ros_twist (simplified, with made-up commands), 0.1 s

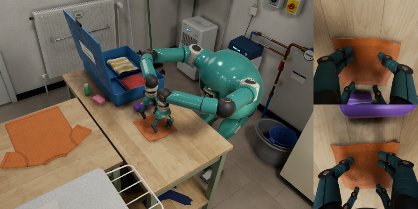R 567 -39 841, 1 0 -100, -100 2 -1, 57, tips 0 -38 146, 12 36 147, -12 37 147. L 570 82 837, -1 0 -100, 100 -2 -1, 57, tips 0 38 146, 12 -37 147, -12 -36 147. Base. Camera 1243 947 1925, -45 -62 -64, -83 56 4

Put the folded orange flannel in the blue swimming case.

right_twist: {linear: {x: 0.008, y: -0.005, z: -0.045}, angular: {x: 0.00, y: 0.00, z: 0.04}}
right_gripper: {position: 0.058}
right_thumb: {thumb_x: 0.000, thumb_y: 0.000, thumb_z: 0.000}
right_index: {index_x: 0.000, index_y: 0.000, index_z: 0.000}
right_middle: {middle_x: 0.000, middle_y: 0.000, middle_z: 0.000}
left_twist: {linear: {x: 0.006, y: 0.000, z: -0.042}, angular: {x: 0.00, y: 0.00, z: 0.04}}
left_gripper: {position: 0.058}
left_thumb: {thumb_x: 0.000, thumb_y: 0.000, thumb_z: 0.000}
left_index: {index_x: 0.000, index_y: 0.000, index_z: 0.000}
left_middle: {middle_x: 0.000, middle_y: 0.000, middle_z: 0.000}
cmd_vel: {linear: {x: 0.000, y: 0.000}, angular: {z: 0.00}}
